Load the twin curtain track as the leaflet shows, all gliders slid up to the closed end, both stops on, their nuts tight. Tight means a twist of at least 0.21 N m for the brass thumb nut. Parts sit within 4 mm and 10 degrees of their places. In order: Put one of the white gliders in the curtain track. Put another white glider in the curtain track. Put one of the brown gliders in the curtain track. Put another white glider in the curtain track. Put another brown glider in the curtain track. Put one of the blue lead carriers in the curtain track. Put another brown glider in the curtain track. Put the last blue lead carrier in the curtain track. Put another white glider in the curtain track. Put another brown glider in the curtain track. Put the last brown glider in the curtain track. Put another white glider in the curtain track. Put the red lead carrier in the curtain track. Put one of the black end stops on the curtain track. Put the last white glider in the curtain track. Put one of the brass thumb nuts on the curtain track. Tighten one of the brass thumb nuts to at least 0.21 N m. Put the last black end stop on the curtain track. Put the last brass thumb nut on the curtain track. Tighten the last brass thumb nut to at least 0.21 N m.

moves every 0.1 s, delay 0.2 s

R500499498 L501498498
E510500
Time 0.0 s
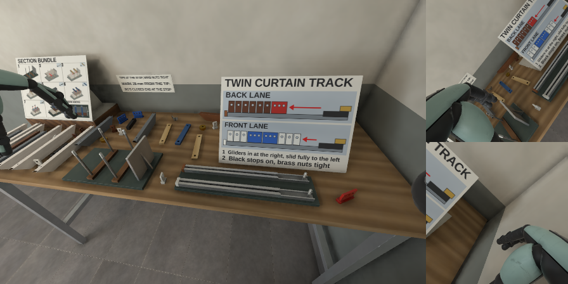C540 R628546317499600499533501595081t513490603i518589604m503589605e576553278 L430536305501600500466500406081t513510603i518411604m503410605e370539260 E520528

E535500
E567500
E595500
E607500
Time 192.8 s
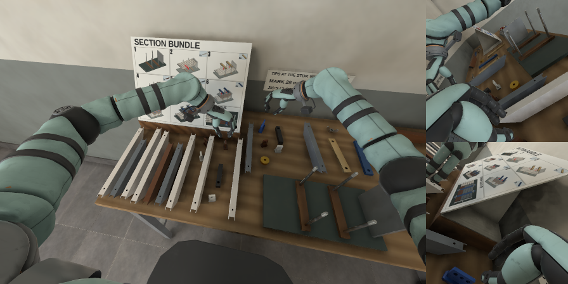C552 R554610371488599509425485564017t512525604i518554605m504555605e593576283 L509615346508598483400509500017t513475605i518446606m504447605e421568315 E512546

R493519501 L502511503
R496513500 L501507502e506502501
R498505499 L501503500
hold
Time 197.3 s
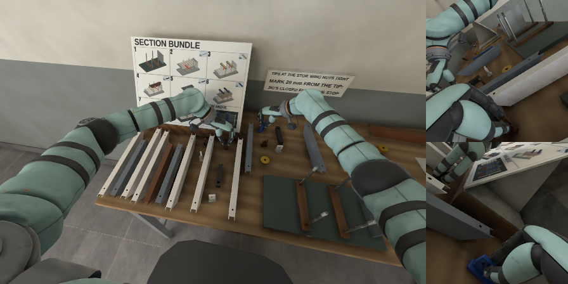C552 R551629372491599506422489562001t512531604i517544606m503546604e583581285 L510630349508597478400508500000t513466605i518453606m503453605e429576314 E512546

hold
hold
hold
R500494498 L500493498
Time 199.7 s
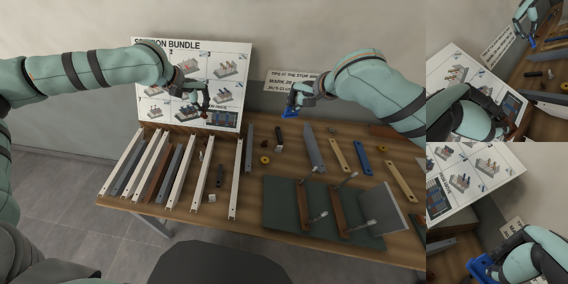C552 R560586345498600507484493598000t512534603i518544605m503545604e616563269 L489586348520597488437504422000t513466604i518453606m503453605e398540305 E512546

R509491472499515500500 L480493498499482501500
R510491473499515500500 L479493498499482501500
R510492474498515499500 L480493499500483501500
R508494478498512499500 L484493499500486501500
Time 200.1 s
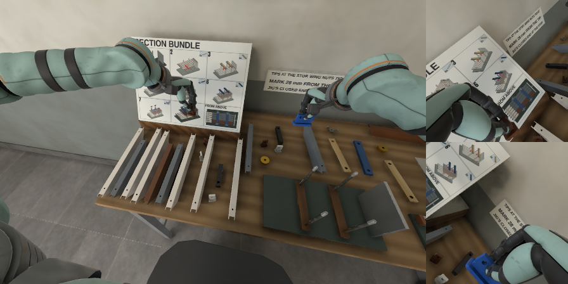C552 R564583335500600507505493600000t512534603i518544605m503545604e620559265 L481584348521597493458503409000t513466604i518453605m503453605e394536301 E512546

R505495484498509500500 L488495499500490501500
R503497492 L494497500500495500500
Rt502505499
Rt502503500i500496499 L500499499
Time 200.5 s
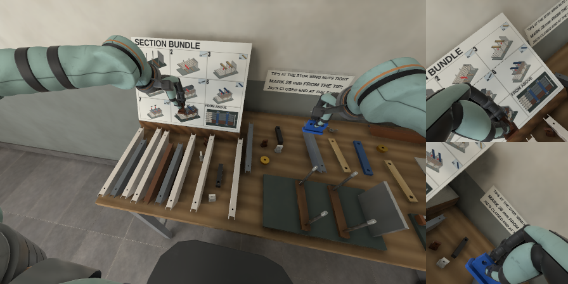C552 R567581327501600505521495598000t512534603i518544605m503545604e623552262 L475582349522598497475503403000t513466604i518453605m503453605e391533298 E512546

L500499498500500501500
Rt502503499
Rt501505498i499495498
L500498499
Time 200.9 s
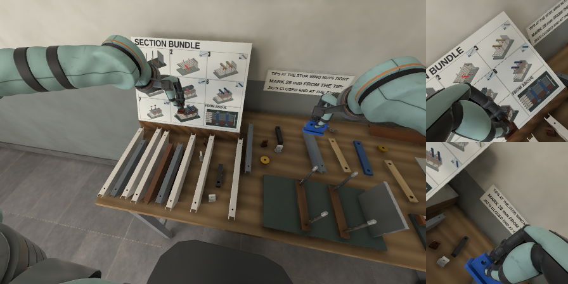C552 R567581327501600504521495598000t512533604i518544606m503544604e623552261 L475582349521598497476502403000t513466604i518453605m503453605e391533298 E512546

hold
B500499500
B499494500
B497487500
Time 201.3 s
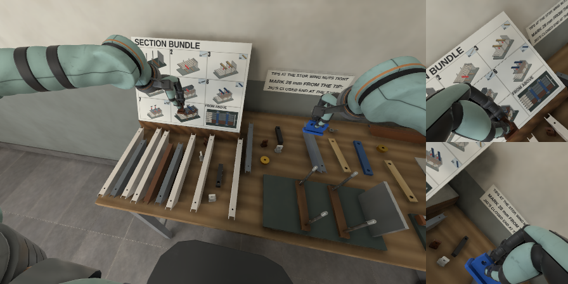C552 R567581327501600504521495598000t512534604i518544605m503544604e623552261 L475582349521598497476502403000t513466604i518453605m503453605e391533298 E512546

L503498497500500500500 B496480500
B495474500
B493468500
L502498499 B491462501
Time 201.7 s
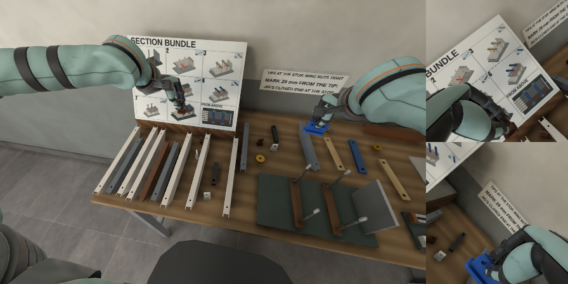C552 R567581327502600504521495598000t512534604i518544605m503544604e623552261 L476582348521598497476502403000t513466604i518453605m503453605e391533298 E512546

R500498498 B491456501
B490451500
B489446500
B488442501
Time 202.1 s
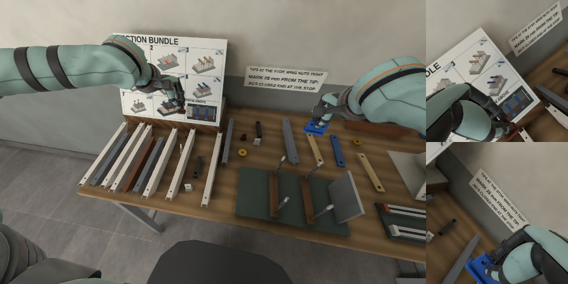C552 R567581327501600504521495598000t512534604i518544605m503544604e624552261 L475582349521598497476502403000t513466604i518453605m503453605e392533298 E512546

B487438501
B486436500
B486433500
B486431501
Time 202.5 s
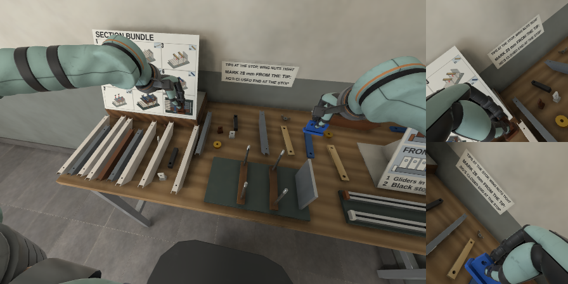C552 R567581327501600504521495598000t512534604i518544605m503544604e620552263 L475582349521598497476502403000t513466604i518453605m503453605e388533299 E512546

B485430501
B485430501
B485430500
B485431500
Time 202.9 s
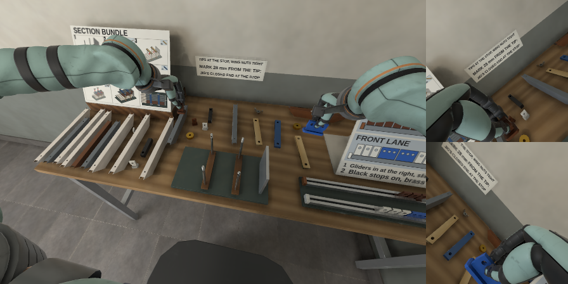C552 R567581327501600504521495598000t512534604i518544605m503544604e619552263 L475582349521598497476502403000t513466604i518453605m503453605e387533299 E512546

Lt503491497i499508497m500504498 B486433501
B487435501
B487438500
B487442500
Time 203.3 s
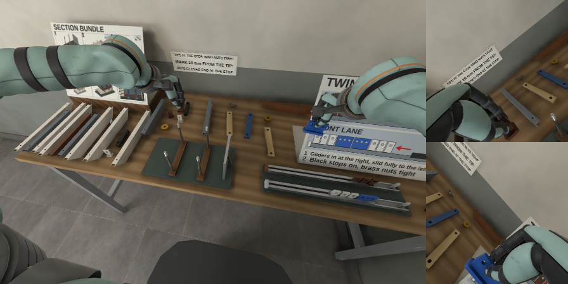C552 R567581327501600505521495598000t512534604i518544605m503544604e619552263 L475582349521598497476502403000t514466604i518453605m503454605e387533300 E512546

B488446501
B490450501
B491455500
B492460500
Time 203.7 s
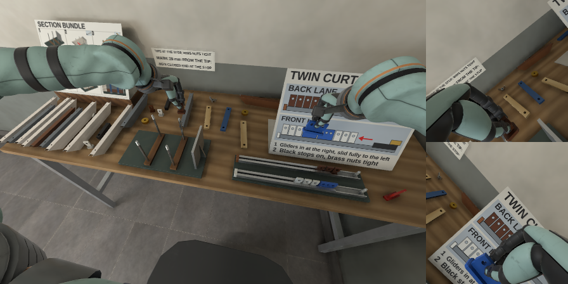C552 R567581327501600505521495598000t512534604i518544605m503544604e622552262 L475582349521598497476502403000t514466605i518453605m503455604e390533298 E512546

Rt501504499m500497499 B493466500
Lt501491497m501502499 B494473500
B495480501
B497486501
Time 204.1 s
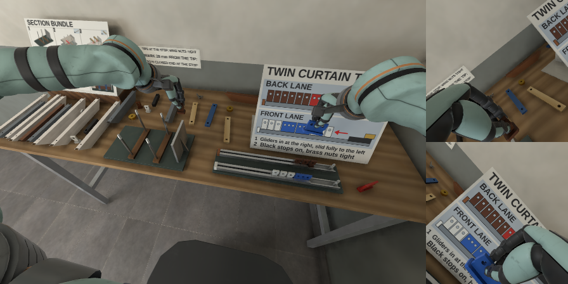C552 R566581327501600504521495598000t512533604i518543605m503544604e621552262 L475582349521598497476502403000t514466605i518453605m503455605e390533298 E512546

B499492500
hold
hold
hold
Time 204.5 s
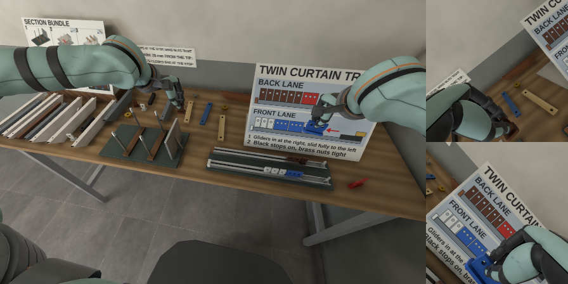C552 R566581327501600504521495598000t512533604i518543605m503543604e622552262 L475582349521598497476502403000t514466605i518454605m504454605e390533298 E512546

hold
hold
hold
hold
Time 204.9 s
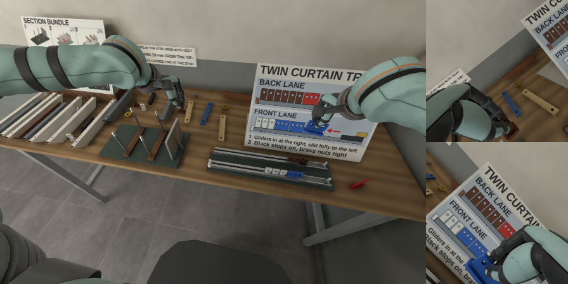C552 R567581327501600504521495598000t512533604i518543605m503543604e623552261 L475582349521598497476502403000t514466605i518454605m504454605e391533298 E512546

hold
hold
hold
R503506495
R507514491499499499500 Lt500491497m500501499
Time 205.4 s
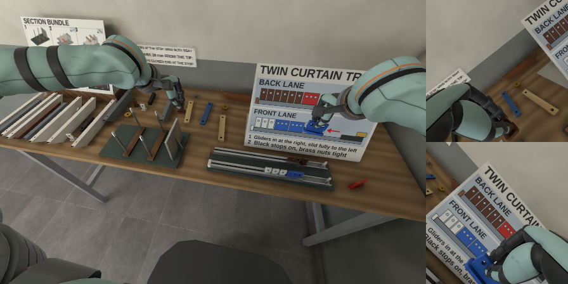C552 R567581327501600504521495598000t512533604i518543605m503543604e623552261 L475582349521598497476502403000t514466605i518454605m504454605e391533298 E512546

R511522487498498498500
R513528484497498498500
R514531483497498498500
R514531483497498498500
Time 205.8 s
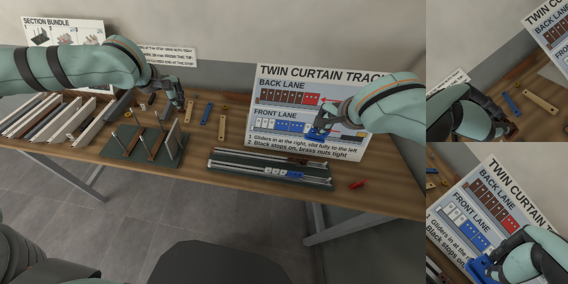C552 R570587324503600503520497598000t512533604i518543605m503543604e625555257 L475582349521598497476502403000t513466604i518454605m504454605e391533298 E512546

R514531483497498498500
R514531485497498498500
R511527488498498498500
R507523491499499498500
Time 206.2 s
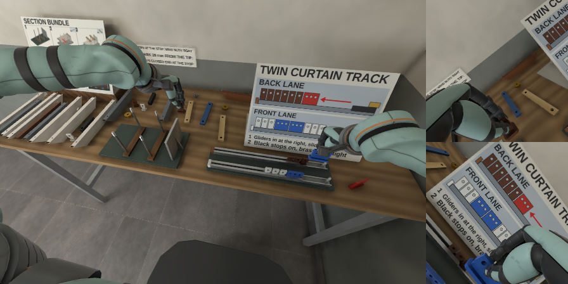C552 R577603316506600498516501599000t512533604i518543605m503543604e629561246 L475582349521598497476502403000t513466604i518454605m504453605e391533298 E512546

R504519495
R502517498
R501516499
R501515498
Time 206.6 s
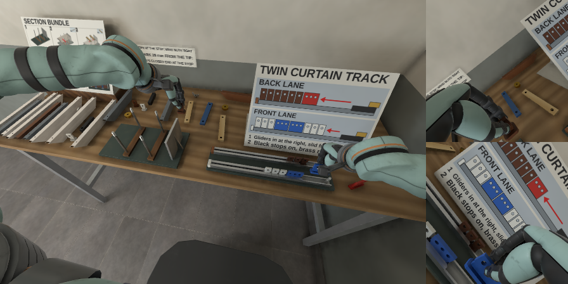C552 R580614313508600496515502599000t512533604i518543605m503543604e629566243 L475582349521598497476502403000t513466604i518454605m504453605e391533298 E512546

R501512499
R500508499
R500504499
hold
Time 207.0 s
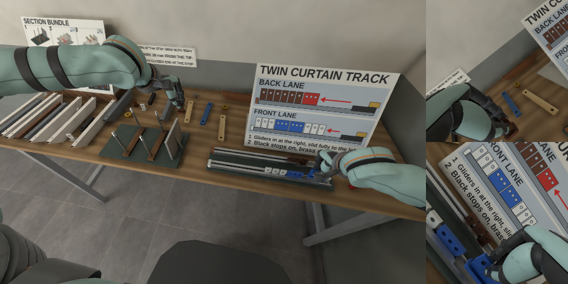C552 R580620313508600496515503599000t512533604i518543605m503543604e629569242 L475582349521598497476502403000t513466604i518454605m504453605e391533298 E512546

hold
hold
R499499498501500500500
R499500497502499500500
R500501498
